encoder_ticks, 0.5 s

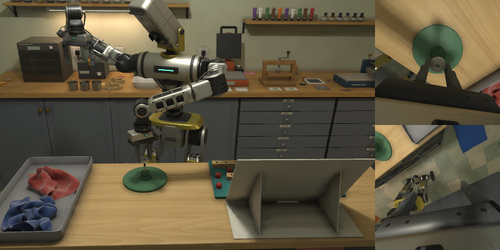R joints 15 112 26 115 -49 114 -143, 251 -353 408, 0 0 -100, 0 -100 0, 110. L joints 96 13 -109 83 -82 73 -65, 468 24 104, 0 0 -100, 74 -67 0, 37. Torso joints 473. Base. Camera 1553 485 761, -88 -23 -40, -26 97 1
2220,3322,2345,3361,1489,3349,418,110,3142,2199,809,2990,1120,2884,1308,37,473,0,0,2048

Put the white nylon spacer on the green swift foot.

2220,3322,2345,3361,1489,3349,418,110,3126,2196,801,2985,1107,2871,1309,27,473,0,0,2048
